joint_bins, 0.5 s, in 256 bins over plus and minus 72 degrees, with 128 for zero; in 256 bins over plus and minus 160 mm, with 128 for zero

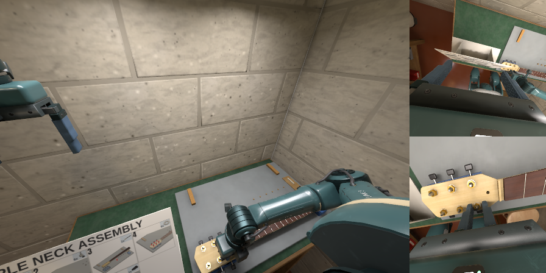R joints 45 56 -91 132 -134 78 -99, 248 -184 66, 0 2 -100, -1 -100 -2, 21. L joints 123 42 -92 99 117 -106 60, 414 184 488, 0 0 -100, 0 -100 0, 110. Torso joints 482. Base. Head -22 32. Camera 112 -34 649, 79 -32 -53, -37 -93 0

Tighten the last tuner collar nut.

117 128 139 128 125 132 199 1 128 128 128 128 128 128 128 255 129 128 128 128 128 128
